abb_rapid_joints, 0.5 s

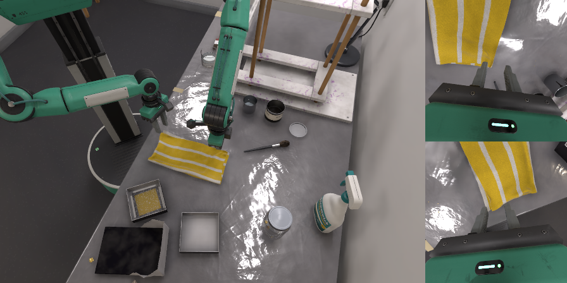R joints 46 -7 -97 78 -146 82 58, 410 185 81, 21 0 -98, 56 -82 12, 35. L joints 74 41 -120 77 83 -56 -88, 571 360 77, -9 11 -99, -75 64 14, 35. Torso joints 932. Camera 1034 119 948, -47 21 -86, 43 90 -1
T_ROB_R: MoveAbsJ [45.6,-7.0,-96.6,77.5,-146.0,81.7,57.7], vmax, fine, tool0;
T_ROB_R: g_MoveTo 34.8;
T_ROB_L: MoveAbsJ [73.8,41.1,-120.1,77.3,83.1,-56.1,-87.7], vmax, fine, tool0;
T_ROB_L: g_MoveTo 35.2;
Set_torso [932.1];

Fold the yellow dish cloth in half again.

T_ROB_R: MoveAbsJ [42.2,3.2,-83.1,81.4,-140.8,79.8,73.1], vmax, fine, tool0;
T_ROB_L: MoveAbsJ [75.4,41.8,-120.3,90.1,75.7,-59.1,-43.6], vmax, fine, tool0;
Set_torso [930.9];
